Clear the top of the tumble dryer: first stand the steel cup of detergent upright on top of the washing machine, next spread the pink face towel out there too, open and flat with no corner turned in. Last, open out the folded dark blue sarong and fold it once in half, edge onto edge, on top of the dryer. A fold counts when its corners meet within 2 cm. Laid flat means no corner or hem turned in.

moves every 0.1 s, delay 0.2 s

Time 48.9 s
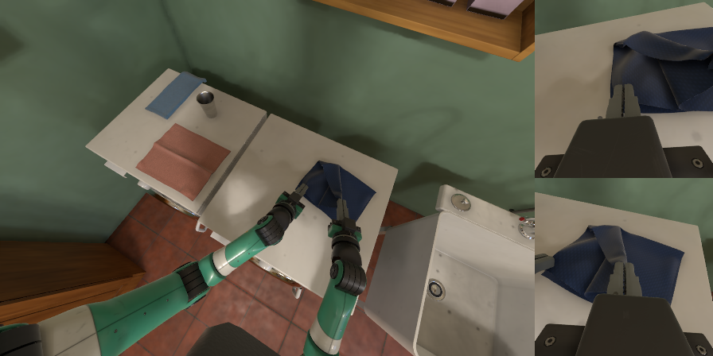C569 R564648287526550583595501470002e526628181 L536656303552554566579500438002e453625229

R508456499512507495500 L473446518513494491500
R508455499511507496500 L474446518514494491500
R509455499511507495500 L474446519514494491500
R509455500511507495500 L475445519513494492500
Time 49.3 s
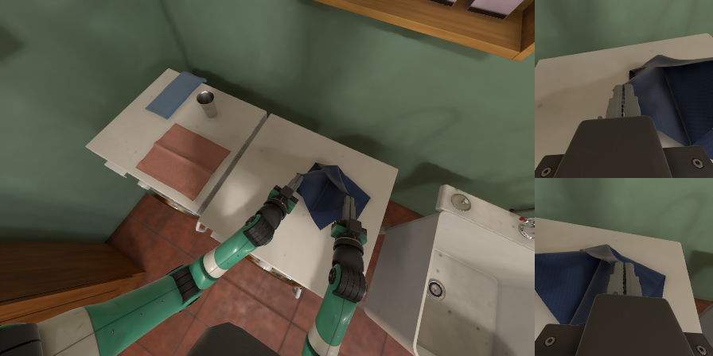C569 R567635287534538586593500463002e525628179 L528640308552541575582500443002e448627227

R509455502511507495500 L477446521513494492500
R511453507511505495500 L480446524512495493500
R513452511511504494500 L483448527510496494500
R516451515511502494500 L486448531508498495500
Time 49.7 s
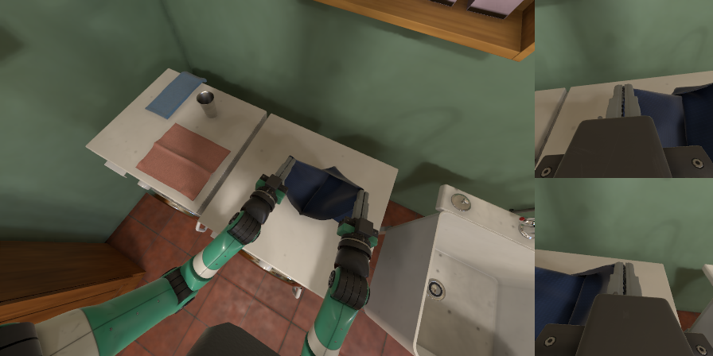C569 R570619287543525587589500455002e525628180 L519621315550523584586500449002e445628226

R517451518510502495500 L489449534508499496500
R518451519508501495500 L490450535508499496500
R518451520507500496500 L491450535507499496500
R518450520507500496500 L491450535507500496500
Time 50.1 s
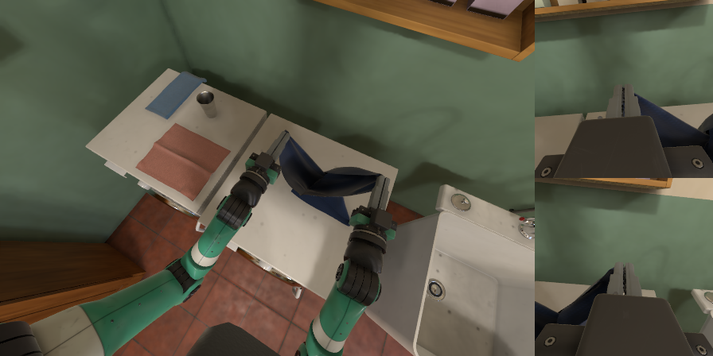C569 R575601292547510587588500452002e528626188 L513602326549509587587500451002e448626232

R518450521507500496500 L491450536507500496500
R518451522507500496500 L492452536507500496500
R519454523506500497500 L494454537505500497500
R523460527 L499459541503500498500
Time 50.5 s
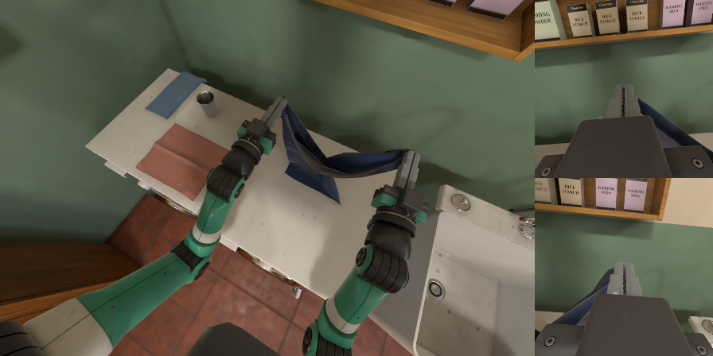C569 R582583299548500588588500452002e534621200 L510583338549499587587500451002e453621245

R527466533 L505466545
R530474538498500501500 L511474549499499501500
R531481539496500502500 L515482548496499502500
R526493532494500503500 L513493539494500503500
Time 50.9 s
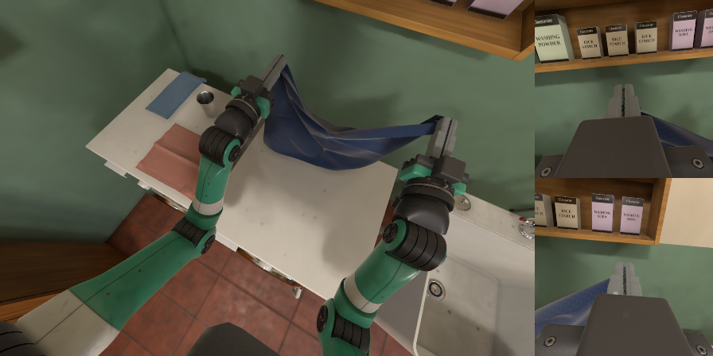C569 R590568309548494588588500452002e541611213 L509568353549493587587500451002e457612259

R517506520494500503500 L508506525493500503500
R504523501494500504500 L498523504494500504500
R494536485494500503500 L491536487494500504500
R487544473495500502500 L485544474
